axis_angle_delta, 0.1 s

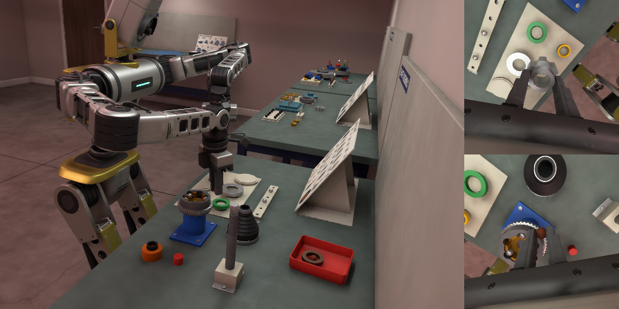R 413 -109 164, 5 7 -100, 76 -64 0, 16. L 333 93 232, 0 0 -100, -94 -34 0, 35. Base. Camera 745 -1009 632, -29 89 -35, 94 33 7

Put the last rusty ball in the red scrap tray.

right position: 5.1 -0.2 -0.2; rotation: 0.37 -0.34 -0.87 9.2; gripper: 1.4
left position: 0.0 0.0 0.1; rotation: -0.81 -0.35 -0.47 0.1; gripper: 2.5
base: 0.0 0.0 0.0
